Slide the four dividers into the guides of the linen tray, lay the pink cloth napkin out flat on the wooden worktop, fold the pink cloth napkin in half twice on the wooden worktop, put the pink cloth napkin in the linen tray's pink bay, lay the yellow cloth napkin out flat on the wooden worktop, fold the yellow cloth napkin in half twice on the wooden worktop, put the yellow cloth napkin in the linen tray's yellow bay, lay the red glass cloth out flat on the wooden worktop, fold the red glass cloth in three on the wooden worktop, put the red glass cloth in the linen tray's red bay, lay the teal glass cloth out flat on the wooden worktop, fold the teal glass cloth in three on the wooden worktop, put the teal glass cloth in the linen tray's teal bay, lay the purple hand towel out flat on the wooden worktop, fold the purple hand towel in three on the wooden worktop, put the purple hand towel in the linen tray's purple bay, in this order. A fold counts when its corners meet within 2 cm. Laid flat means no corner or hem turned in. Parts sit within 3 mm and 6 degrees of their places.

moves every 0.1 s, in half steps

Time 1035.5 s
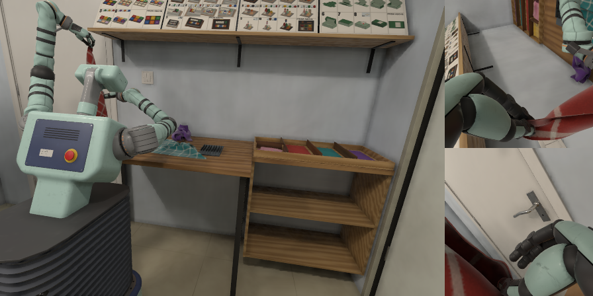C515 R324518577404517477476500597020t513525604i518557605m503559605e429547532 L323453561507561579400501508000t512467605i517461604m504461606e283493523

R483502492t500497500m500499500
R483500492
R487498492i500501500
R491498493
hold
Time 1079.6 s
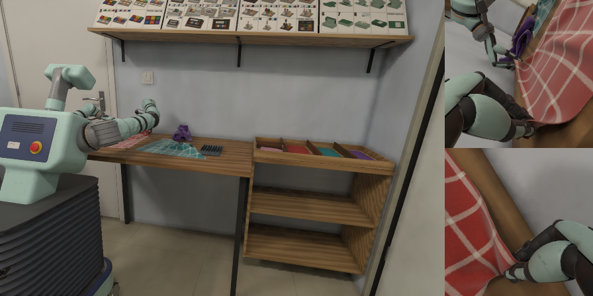C515 R373577631503598482488518598000t513538605i519542606m505537604e401543548 L308577639540589522408538513000t512467605i517461604m504461606e254564567

hold
hold
hold
hold
hold
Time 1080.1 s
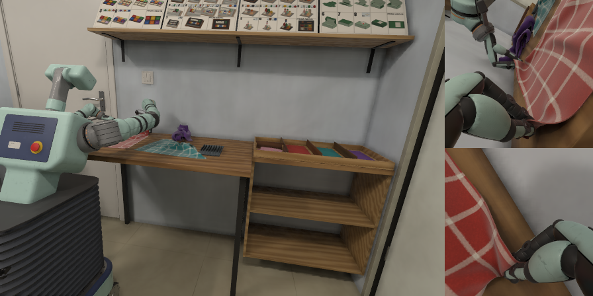C515 R373578632503598482488518598000t513538605i519542606m505537604e401543548 L308577639540589522408538513000t512467605i517461604m504461606e254564567

R502498500504498502500 L502498498502500498500
R506498501508498501500 L504498500506498497500
R511500505514496502500 L505502505509496495500
R511502509517494504500 L505504509511494495500
R509502507515496504500 L507502507509496495500
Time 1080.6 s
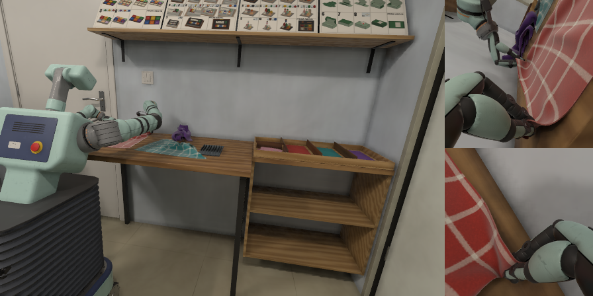C515 R374578634502600491485509598000t513538605i519542606m505537604e405545547 L309578641542586529409540513000t512467605i517461604m504461606e254567566

R506500503510498503500 L504502503507498495500
R504498502506498501500 L502500500
hold
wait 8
Rt502520491i497485493m499496497 Lt503478491i499511495m500507496
R502496496t501512495i498491496m499498499 Lt502485495i500505498m500503498
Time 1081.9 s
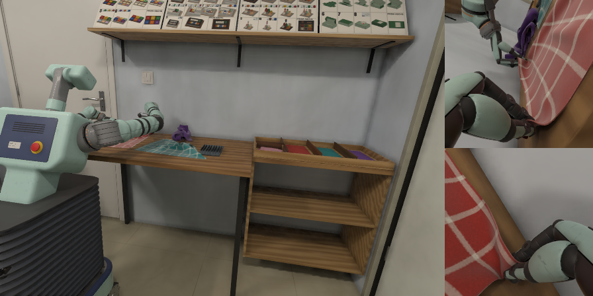C515 R375579636500600496483504598000t513538605i519542606m505537604e408546546 L310579643543584532410541513000t512467605i517461604m504461606e254568566

R504496498t500498499i499501499m499507501 L496494497502498500500t501499498i501493501m500493499
R506496497t501497500i499501500m499506502 L494494497t501498499i500496501m500496499
R510496497500498500500t501491499i499507499m500510501 L490494497t501503499i500489501m500491500
R516496498t501495500i499502500m499505501 L488492497t502500499i500493500m500496500
R518494498500498500500t500490499i499507499m500508500 L488490497t502505499i500486499m500493500
